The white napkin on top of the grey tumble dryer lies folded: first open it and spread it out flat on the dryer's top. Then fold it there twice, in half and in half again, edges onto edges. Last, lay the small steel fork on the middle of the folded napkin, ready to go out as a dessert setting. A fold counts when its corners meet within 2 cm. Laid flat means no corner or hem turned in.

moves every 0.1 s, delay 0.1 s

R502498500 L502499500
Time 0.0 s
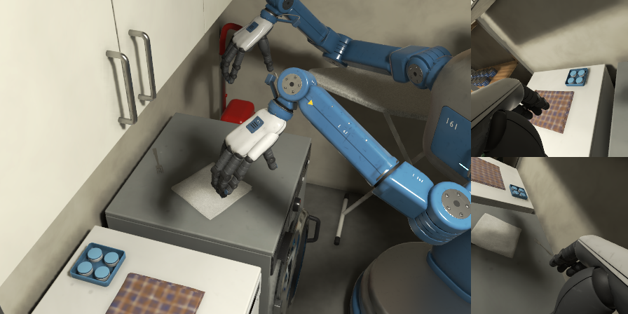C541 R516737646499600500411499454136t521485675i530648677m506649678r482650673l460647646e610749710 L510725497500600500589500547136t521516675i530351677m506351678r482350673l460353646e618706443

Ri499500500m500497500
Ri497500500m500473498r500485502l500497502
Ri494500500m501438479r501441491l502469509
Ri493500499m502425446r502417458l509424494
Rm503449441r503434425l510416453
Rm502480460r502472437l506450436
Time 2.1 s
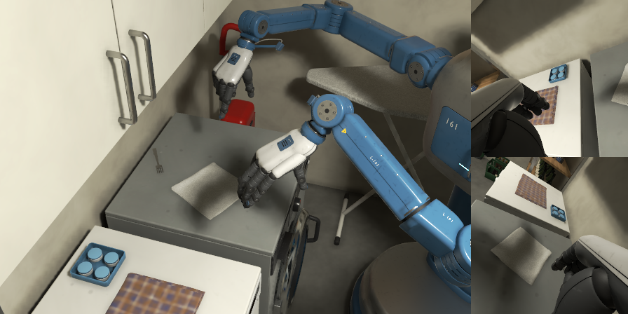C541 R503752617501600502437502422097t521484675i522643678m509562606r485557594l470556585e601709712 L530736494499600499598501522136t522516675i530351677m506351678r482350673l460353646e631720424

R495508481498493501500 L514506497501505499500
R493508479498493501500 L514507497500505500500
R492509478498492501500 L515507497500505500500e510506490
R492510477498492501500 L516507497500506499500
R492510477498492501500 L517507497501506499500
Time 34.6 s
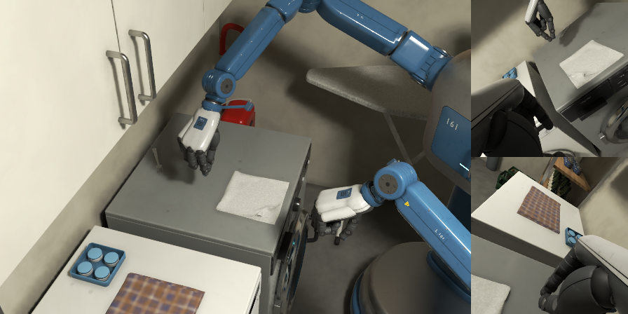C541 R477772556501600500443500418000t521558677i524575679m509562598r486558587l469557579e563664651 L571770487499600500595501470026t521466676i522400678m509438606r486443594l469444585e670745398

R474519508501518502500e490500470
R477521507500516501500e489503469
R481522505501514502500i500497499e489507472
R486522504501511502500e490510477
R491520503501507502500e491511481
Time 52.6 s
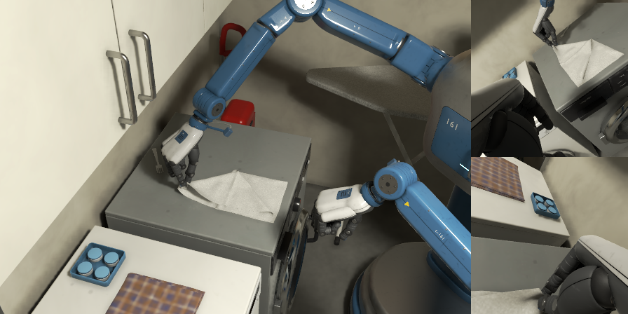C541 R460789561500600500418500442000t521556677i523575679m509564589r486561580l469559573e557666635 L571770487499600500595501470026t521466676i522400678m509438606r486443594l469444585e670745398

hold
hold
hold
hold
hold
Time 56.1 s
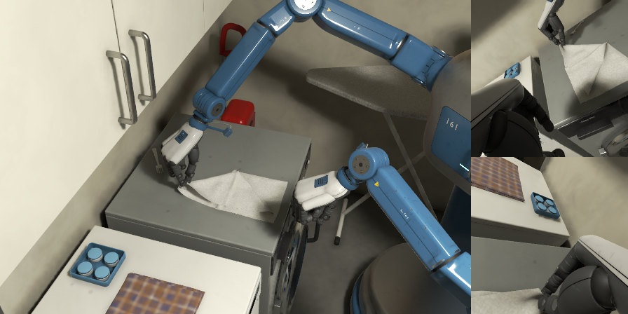C541 R460789561500600500418500442000t521556677i523575679m509564589r486561580l469559573e557666635 L556774504501600500599499488019t521462676i522405678m509438604r486443593l470444584e649748414

L467511543499488501500e459505547
L469512541499488502500e464505546
L473514536500489502500e471506543
L477516530500491502500e478507538
L482519523500492502500e485508530
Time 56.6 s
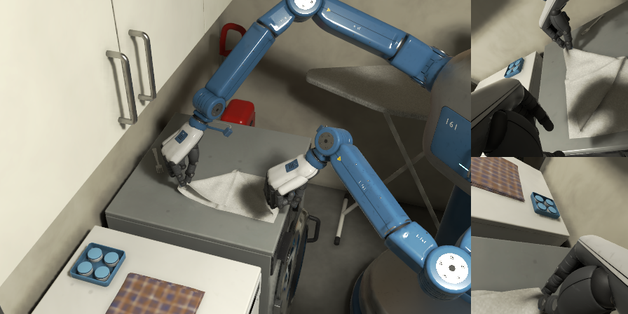C541 R460789562500600500418500442000t521556677i523575679m509564589r486561580l469559573e557666634 L540780525501600500600499508023t521465677i521403679m509438606r486443594l470444585e628750438

L487520517500494502500
L491518512500495502500
L494514509
L497508504500498501500
L500502501
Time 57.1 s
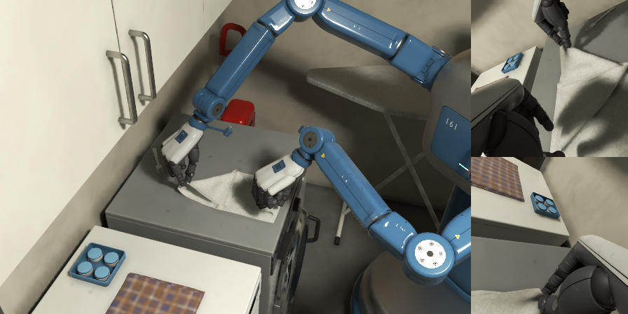C541 R460789562500600500418500442000t521556677i523575679m509564589r486561580l469559573e557665634 L531791536501600500598499521023t521465677i521403679m509438606r486443594l470444585e623754450

hold
hold
hold
hold
hold
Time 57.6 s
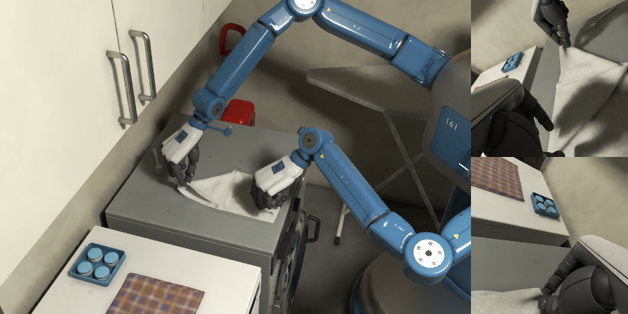C541 R460789561500600500418500442000t521556677i523575679m509564589r486561580l469559573e557665634 L531792536500600500598500522023t521465677i521403679m509438606r486443594l470444585e623754450

hold
hold
hold
hold
hold
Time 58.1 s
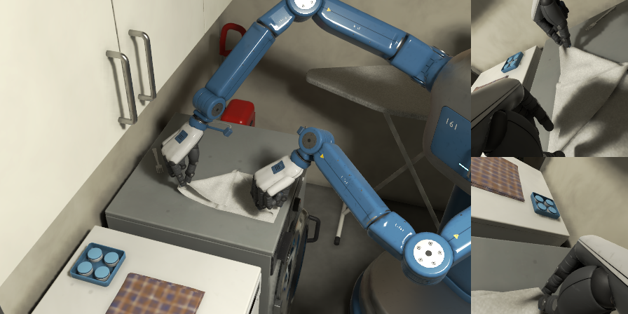C541 R460789562500600500418500442000t520556677i523575679m509564589r486561580l469559573e557666634 L531792536500600500598500522023t521465677i521403679m509438606r486443594l470444585e623754450

hold
hold
hold
hold
hold
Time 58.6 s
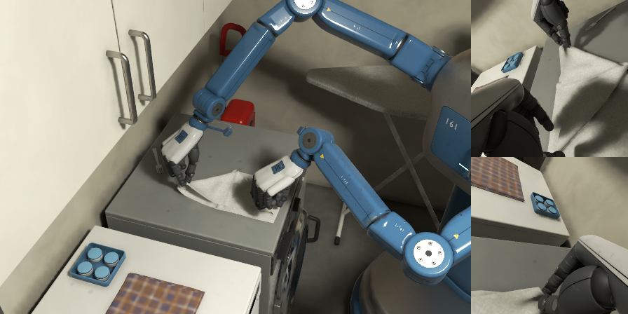C541 R460789561500600500418500442000t520556677i523575679m509564589r486561580l469559573e557665634 L531792536500600500598500522023t521465677i521403679m509438606r486443594l470444585e623754450

hold
hold
hold
hold
hold
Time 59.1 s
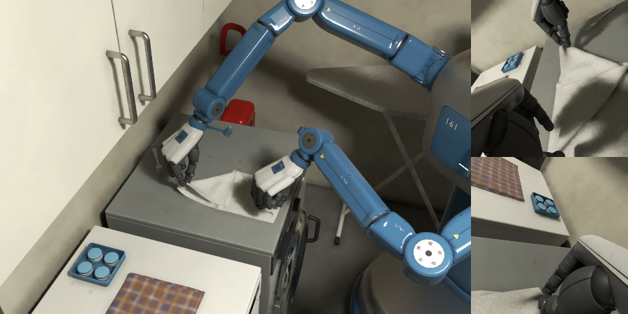C541 R460789561500600500418500442000t520556677i523575679m509564589r486561580l469559573e557665634 L531792536500600500598500522023t521465677i521403679m509438606r486443594l470444585e623754450

hold
L502499500500504501500
L502500501500508501500
L502501501500510500500
L502501502500511500500
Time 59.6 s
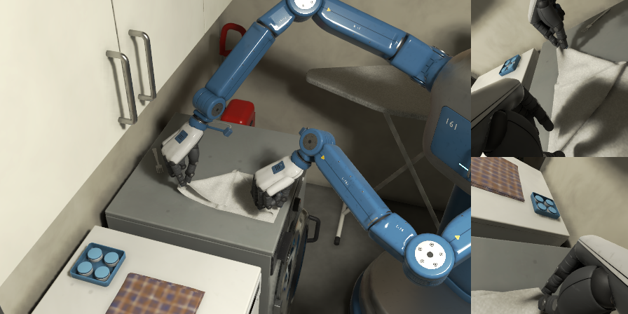C541 R460789561500600500418500442000t520556677i523575679m509564589r486561580l469559573e557665634 L531792536500600500599500516023t521465677i521403679m509438606r486443594l470444585e624754449

L502501501500512501500
L503502501501511501500
L503502501501510500500
L502503501500508500500
L502505500500505501500
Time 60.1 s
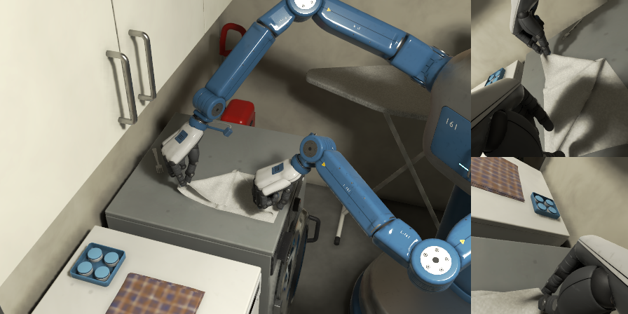C541 R460789561500600500418500442000t520556677i523575679m509564589r486561580l469559573e557666634 L531794537500600499600500495023t521465677i521403679m509438606r486443594l470444585e626755445

L502506500501502501500
L501504500
L501500500
hold
hold
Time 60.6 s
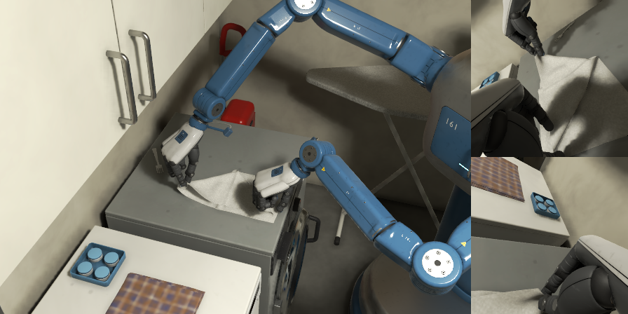C541 R460789561500600500418500442000t520556677i523575679m509564589r486561580l469559573e557666634 L531796538499600500600501490023t521465677i521403679m509438606r486443594l470444585e627756444

hold
hold
L501500500500501499500
L502501500
L502501500
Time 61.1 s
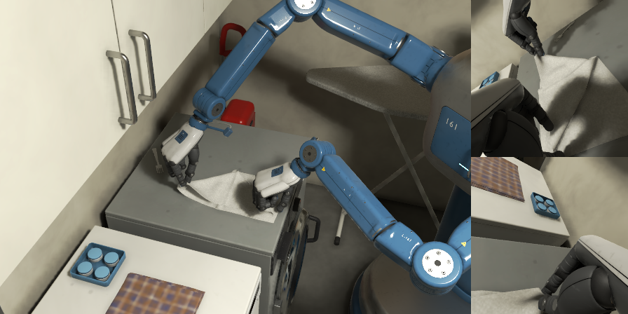C541 R460789561500600500418500442000t520556677i523575679m509564589r486561580l469559573e557666634 L531796538500600500599500490023t521465677i521403679m509438606r486443594l470444585e627756444

L501501499e499498501
L501501499
hold
L502500500
L501498500
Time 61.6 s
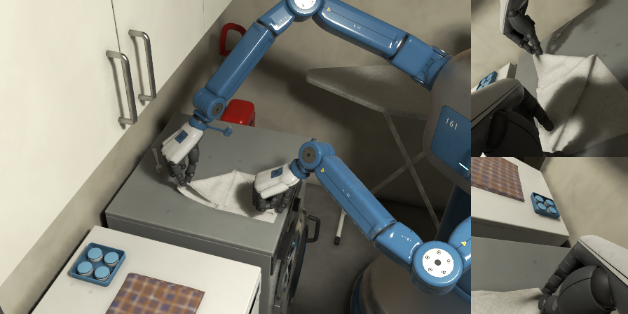C541 R460789561500600500418500442000t520556677i523575679m509564589r486561580l469559573e557665634 L532798538500600500599500490023t521465677i521403679m509438606r486443594l470444585e627755444

hold
hold
hold
hold
hold
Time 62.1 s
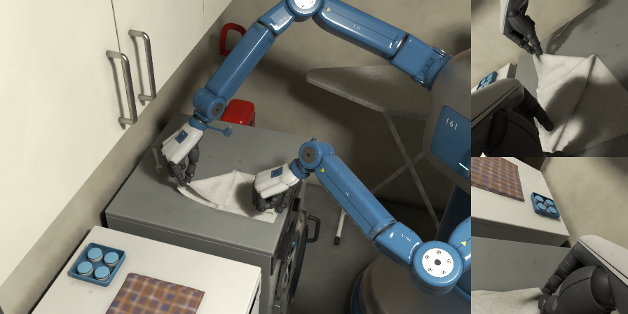C541 R460789561500600500418500442000t520556677i523575679m509564589r486561580l469559573e557665634 L531797538500600500599500490023t521465677i521403679m509438606r486443594l470444585e627755444

hold
hold
hold
hold
hold
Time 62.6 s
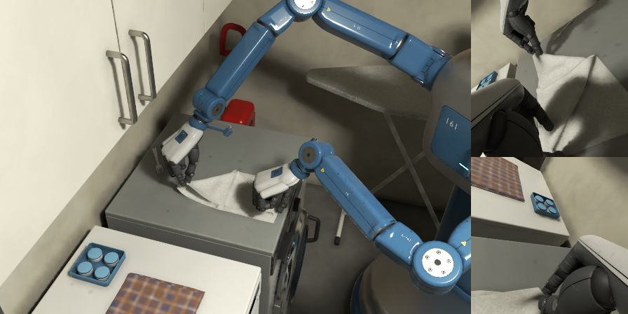C541 R460789561500600500418500442000t520556677i523575679m509564589r486561580l469559573e557665634 L531797538500600500599500490023t521465677i521403679m509438606r486443594l470444585e627755444

hold
hold
hold
hold
hold
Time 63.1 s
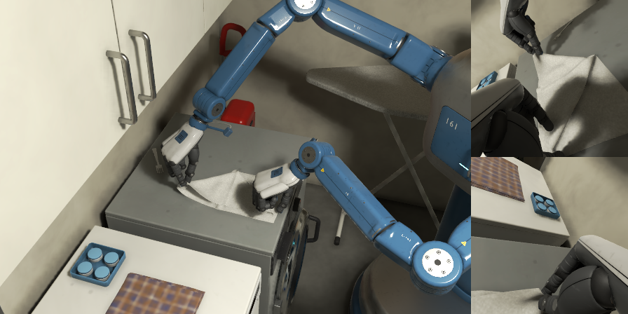C541 R460789561500600500418500442000t520556677i523575679m509564589r486561580l469559573e557665634 L531797538500600500599500490023t521465677i521403679m509438606r486443594l470444585e627755444

hold
hold
hold
hold
hold
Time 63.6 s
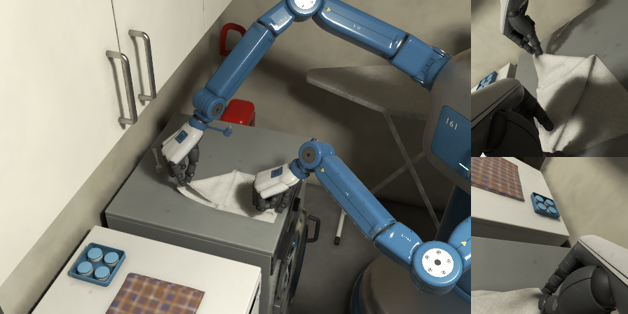C541 R460789561500600500418500442000t520556677i523575679m509564589r486561580l469559573e557665634 L531797538500600500599500490023t521465677i521403679m509438606r486443594l470444585e627755444

hold
hold
hold
hold
hold
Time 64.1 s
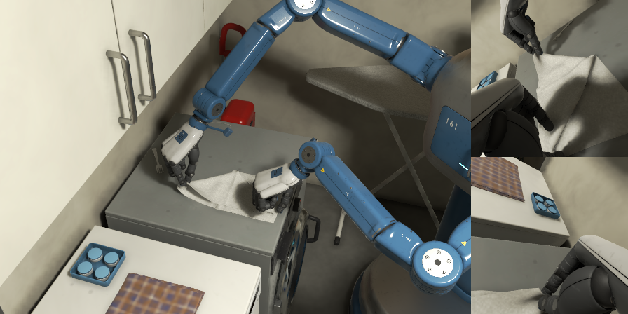C541 R460789561500600500418500442000t520556677i523575679m509564589r486561580l469559573e557665634 L531797538500600500599500490023t521465677i521403679m509438606r486443594l470444585e627755444

hold
hold
hold
hold
hold
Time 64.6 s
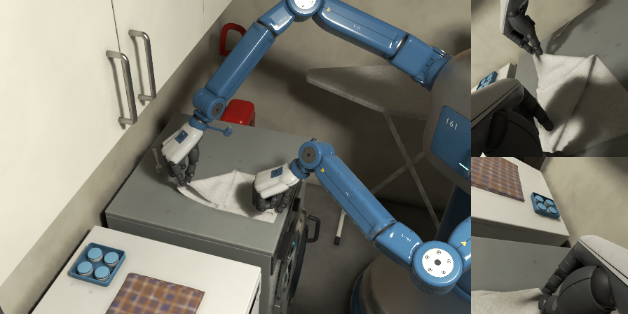C541 R460789561500600500418500442000t520556677i523575679m509564589r486561580l469559573e557665634 L531797538500600500599500490023t521465677i521403679m509438606r486443594l470444585e627755444

hold
hold
hold
hold
hold
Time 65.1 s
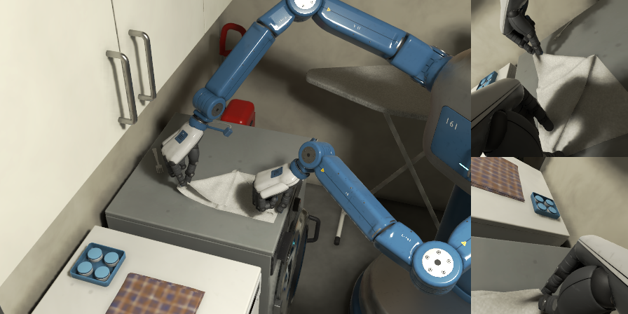C541 R460789561500600500418500442000t520556677i523575679m509564589r486561580l469559573e557665634 L531797538500600500599500490023t521465677i521403679m509438606r486443594l470444585e627755444

hold
hold
hold
hold
hold
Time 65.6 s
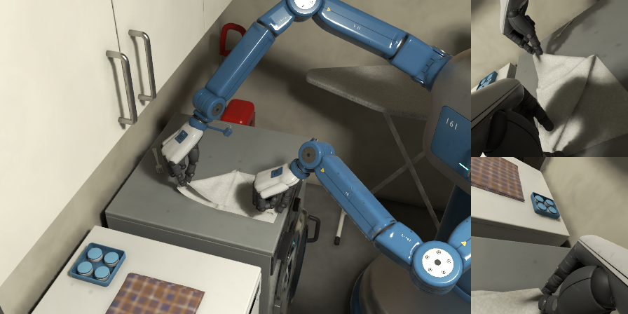C541 R460789561500600500418500442000t520556677i523575679m509564589r486561580l469559573e557665634 L531797538500600500599500490023t521465677i521403679m509438606r486443594l470444585e627755444

hold
hold
hold
hold
hold
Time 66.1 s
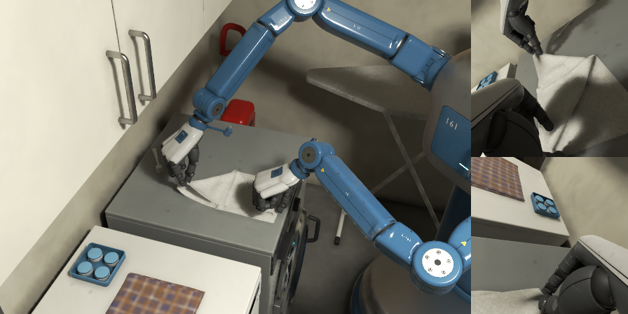C541 R460789561500600500418500442000t520556677i523575679m509564589r486561580l469559573e557665634 L531797538500600500599500490023t521465677i521403679m509438606r486443594l470444585e627755444

L502499499500499500500
L502500499
hold
L501500500
L501500500
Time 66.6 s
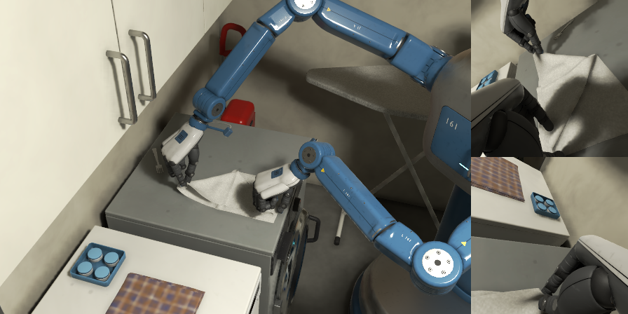C541 R460789561500600500418500442000t520556677i523575679m509564589r486561580l469559573e557665634 L532798538500600500600500490023t521465677i521403679m509438606r486443594l470444585e627756444

hold
L501500499
hold
L502500500
L502499500
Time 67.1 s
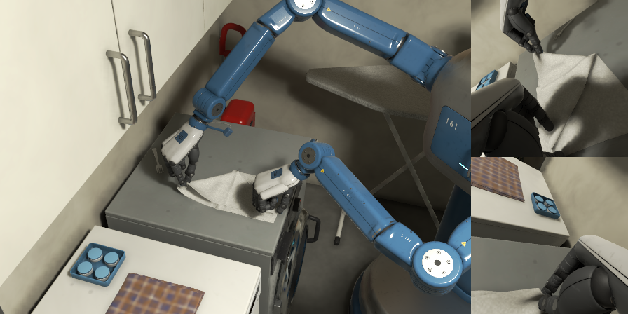C541 R460789561500600500418500442000t520556677i523575679m509564589r486561580l469559573e557665634 L531798538500600500600500490023t521465677i521403679m509438606r486443594l470444585e627756444

Li500500499
hold
hold
hold
hold
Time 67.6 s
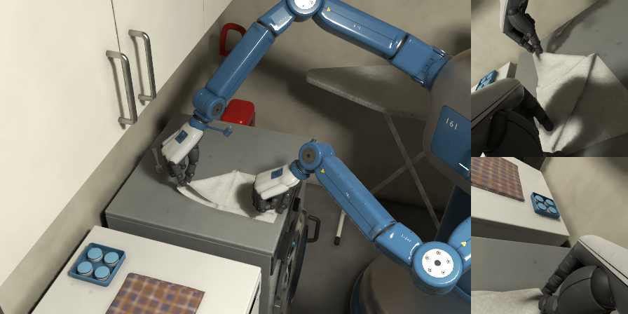C541 R460789561500600500418500442000t520556677i523575679m509564589r486561580l469559573e557665634 L532798538500600500600500490023t521465677i522403678m509438606r486443594l470444585e627756444

hold
hold
hold
hold
hold
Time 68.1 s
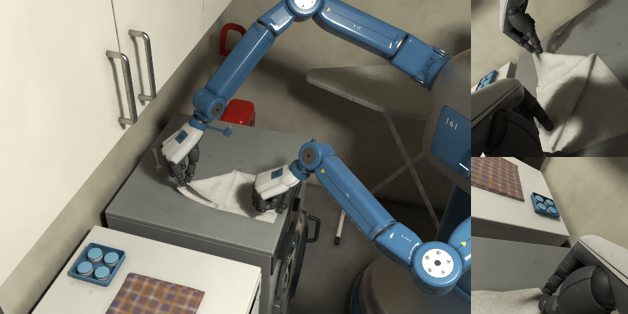C541 R460789561500600500418500442000t520556677i523575679m509564589r486561580l469559573e557665634 L532798538500600500600500490023t521465677i522403678m509438606r486443594l470444585e627756444

hold
hold
hold
hold
hold
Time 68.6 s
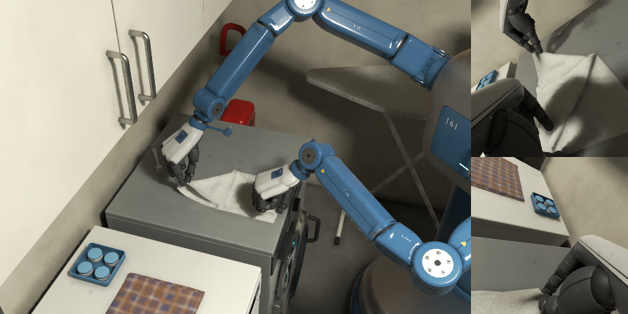C541 R460789561500600500418500442000t520556677i523575679m509564589r486561580l469559573e557665634 L532798538500600500600500490023t521465677i522403678m509438606r486443594l470444585e627756444

hold
hold
hold
hold
hold
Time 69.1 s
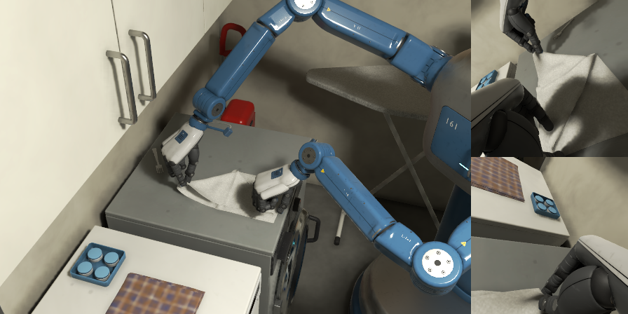C541 R460789561500600500418500442000t520556677i523575679m509564589r486561580l469559573e557665634 L532798538500600500600500490023t521465677i522403678m509438606r486443594l470444585e627756444

hold
hold
hold
hold
hold
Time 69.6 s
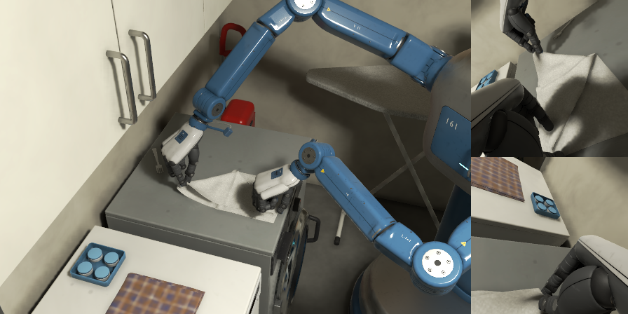C541 R460789561500600500418500442000t519556677i523575679m509564589r486561580l469559573e557665634 L532798538500600500600500490023t521465677i522403678m509438606r486443594l470444585e627756444

hold
hold
hold
hold
hold
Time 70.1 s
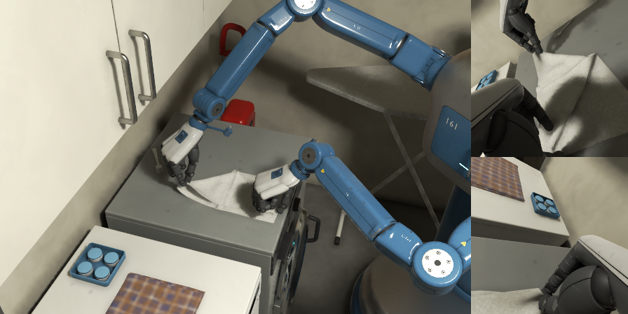C541 R460789561500600500418500442000t519556677i523575679m509564589r486561580l469559573e557665634 L532798538500600500600500490023t521465677i522403678m509438606r486443594l470444585e627756444

hold
hold
hold
hold
hold
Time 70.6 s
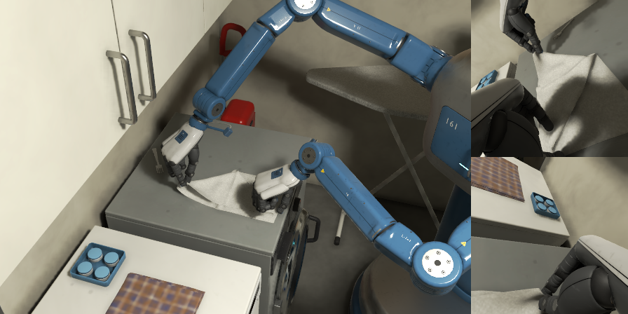C541 R460789561500600500418500442000t519556677i523575679m509564589r486561580l469559573e557665634 L532798538500600500600500490023t521465677i522403678m509438606r486443594l470444585e627756444

hold
hold
hold
hold
hold
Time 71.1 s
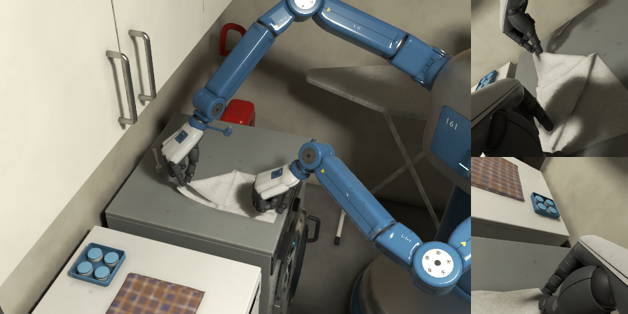C541 R460789561500600500418500442000t519556677i523574679m509564589r486561580l469559573e557665634 L532798538500600500600500490023t521465677i522403678m509438606r486443594l470444585e627756444

hold
hold
hold
hold
hold
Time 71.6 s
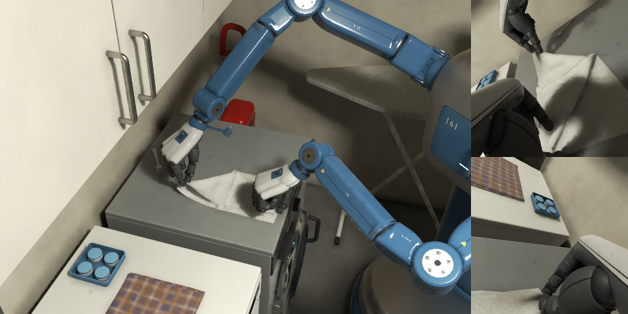C541 R460789561500600500418500442000t519556677i523574679m509564589r486561580l469559573e557665634 L532798538500600500600500490023t521465677i522403678m509438606r486443594l470444585e627756444

Lt501495500i500502501
Lt501492500i500505501
L501498500t500489500i500509500
Lt500495500
Lt499495500i500507500
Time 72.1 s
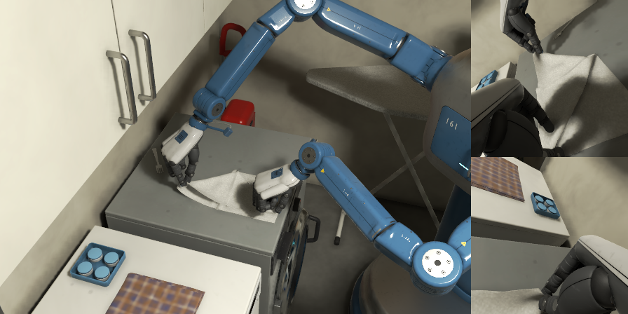C541 R460789561500600500418500442000t519556677i523574679m509564589r486561580l469559573e557665634 L532798538500600500600500490012t522457677i522408679m509438606r486443594l470444585e627756444

Lt500491497i501510497m500500498r500500499l501500499
Lt501481494i503519494m500501495r500500496l501500496
Lt500501500i500499500m499500500r500500501l501500500
Lr500500502l500500502
Lm500499503
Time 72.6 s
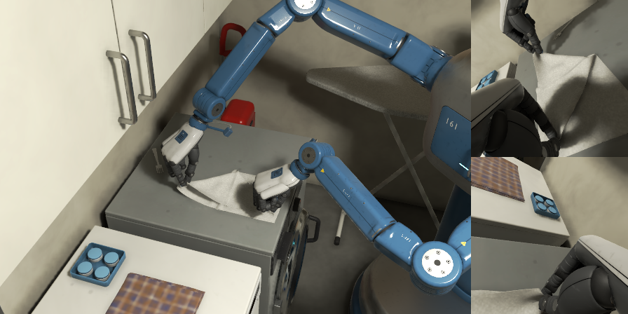C541 R460789561500600500418500442000t519556677i523574679m509564589r486561580l469559573e557665634 L531798538500600500600500490000t522443674i524424675m509439603r486443592l470445582e627756444

hold
hold
hold
hold
hold
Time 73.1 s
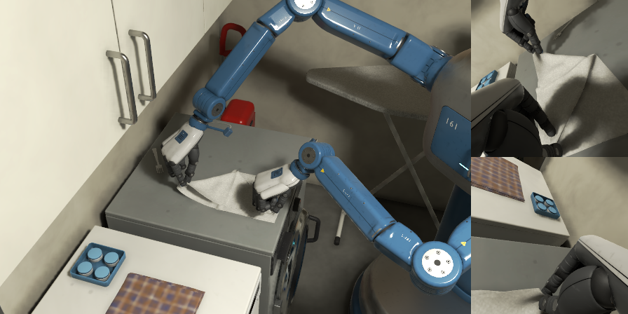C541 R460789561500600500418500442000t519556677i523574679m509564589r486561580l469559573e557665634 L531798538500600500600500490004t521452676i523416678m509438606r486443594l470445585e627756444

hold
hold
hold
hold
R503498499 L502496499t500504500i499495500
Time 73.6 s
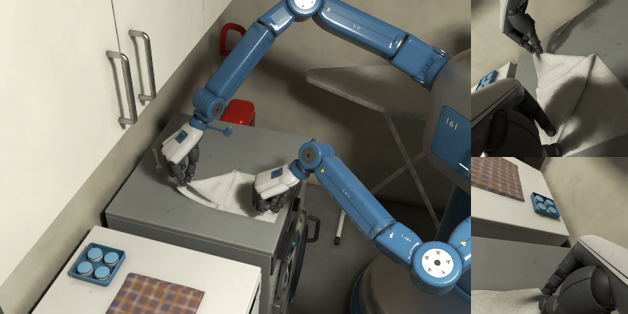C541 R460789561500600500418500442000t519556677i523574679m509564589r486561580l469559573e557665634 L531798538500600500600500490004t521452676i523416678m509438606r486443594l470445585e627756444

R505498499e497507501 L501494499501500500500t500508500i499492500
R507499498e497507501 L500494500t500510500i499489500
R508499497e498505500 L499496501t500511500i499489500
R509499496e498504499 L499498501t500508500i499492500
R510499496e498503498 L499499501
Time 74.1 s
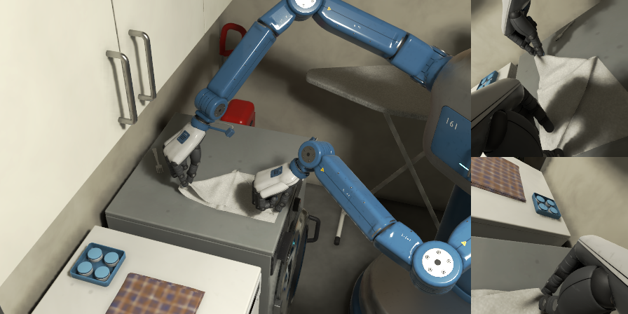C541 R462789561500600500418500442000t519556677i523574679m509564589r486561580l469559573e558665635 L531797538500600501600500490020t521463676i522404677m509438606r486443594l470445585e627755444

R510499496e498503498
R510498495e498504498 L501499500
R509498496501500500500e498505499 L502501499
R508499497e497507501 L502502499
R506499498e497508503 L501502500
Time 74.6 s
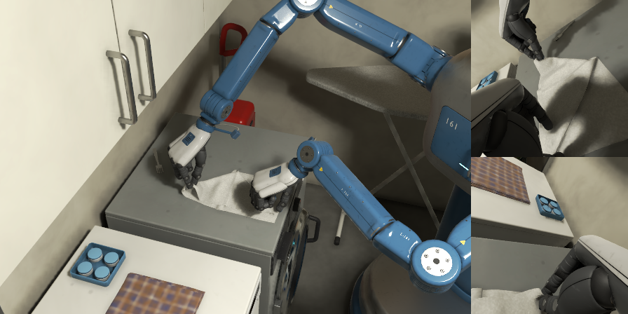C541 R466789559500600500418500442000t519556677i523574679m509564589r486561580l469559573e559662634 L530797538500600501600500490027t521467676i521401678m509438606r486443594l470445585e626755445

R504499499e496510503 L501501500
Re496510503 L501501500
hold
L502500500
hold
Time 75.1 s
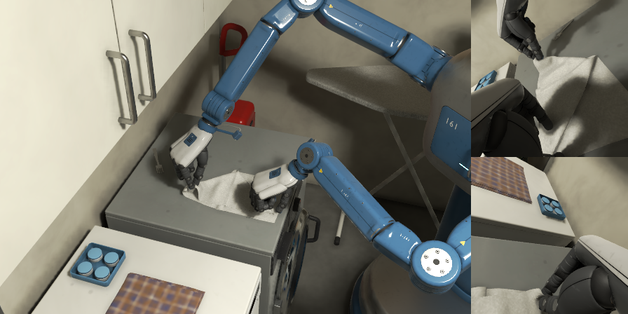C541 R467789559500600500418500442000t519556677i523574679m509564589r486561580l469559573e559662634 L530798538500600501600500490027t521467676i521401677m509438606r486443594l470445585e627756445

hold
L501499499i500499501
hold
hold
hold
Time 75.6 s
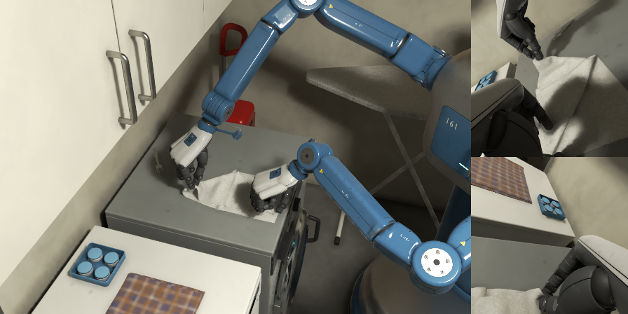C541 R467789558500600500418500442000t519556677i523574679m509564589r486561580l469559573e559662635 L530798538500600501600500490027t521467676i521400678m509438606r486443594l470445585e627756445

hold
hold
R502499498
hold
R502498499 Li500499500
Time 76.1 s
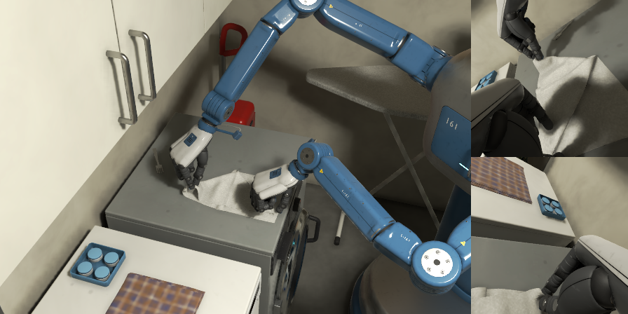C541 R467789558500600500418500442000t519556677i523574679m509564589r486561580l469559573e559662634 L530798538500600501600500490027t521467676i521400678m509438606r486443594l470445585e627756445

hold
hold
hold
hold
hold
